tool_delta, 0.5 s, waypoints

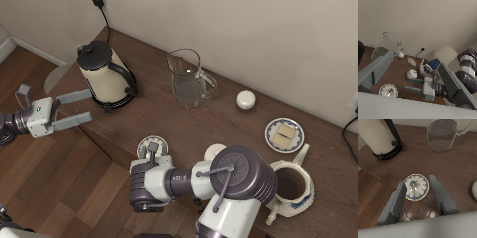R -187 877 333, -9 61 79, 99 0 11, 50. L -329 681 384, 96 7 28, 28 -44 -85, 104. Camera 997, -11 89 43, 99 13 0

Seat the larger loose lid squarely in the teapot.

R495476520505501497500 L500500500500500500500
